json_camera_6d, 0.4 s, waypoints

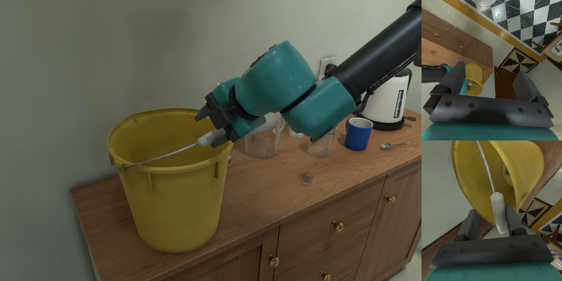R 5 -26 649, -52 38 77, 52 85 -7, 50. L 184 -75 243, 1 87 49, -65 38 -66, 94. Camera 621, -1 -87 -49
{"right": {"position": [0.005, -0.026, 0.649], "rotation": [0.678, -0.364, 0.639, 0.521, 0.851, -0.068], "gripper": 0.050}, "left": {"position": [0.184, -0.075, 0.243], "rotation": [0.760, 0.318, -0.567, -0.649, 0.380, -0.659], "gripper": 0.094}}

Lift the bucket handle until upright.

{"right": {"position": [-0.005, -0.044, 0.648], "rotation": [0.678, -0.364, 0.639, 0.520, 0.851, -0.067], "gripper": 0.044}, "left": {"position": [0.184, -0.075, 0.243], "rotation": [0.760, 0.318, -0.567, -0.649, 0.380, -0.659], "gripper": 0.094}}
